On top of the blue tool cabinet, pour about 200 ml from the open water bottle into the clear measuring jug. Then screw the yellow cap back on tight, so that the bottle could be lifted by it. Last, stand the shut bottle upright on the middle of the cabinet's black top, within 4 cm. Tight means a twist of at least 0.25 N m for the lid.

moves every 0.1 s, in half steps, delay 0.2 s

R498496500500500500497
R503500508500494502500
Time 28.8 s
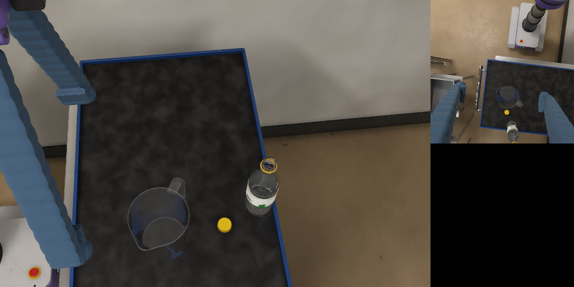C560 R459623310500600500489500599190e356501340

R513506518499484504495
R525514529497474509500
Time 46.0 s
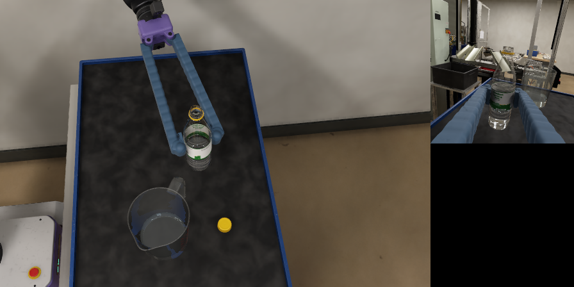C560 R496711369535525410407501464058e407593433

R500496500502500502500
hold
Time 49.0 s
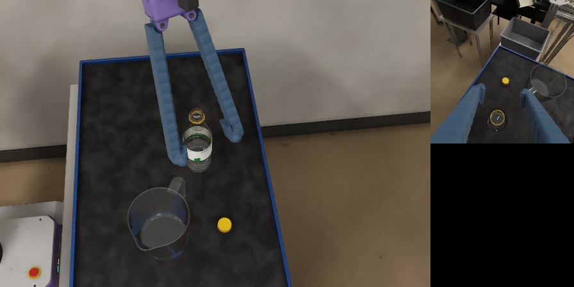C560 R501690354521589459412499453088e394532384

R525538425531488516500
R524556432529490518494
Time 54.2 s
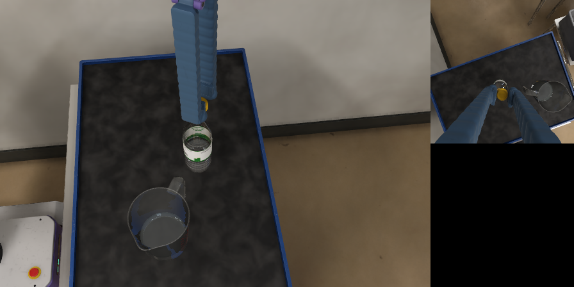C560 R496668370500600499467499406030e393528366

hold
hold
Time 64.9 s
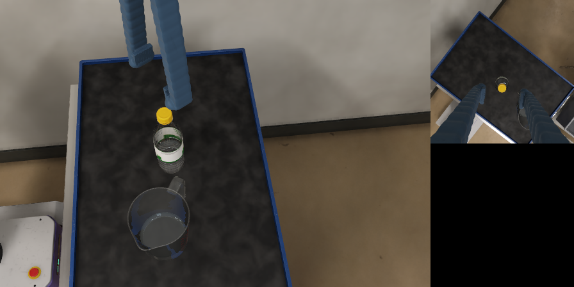C560 R479652369500600500561500421090e376512365

done
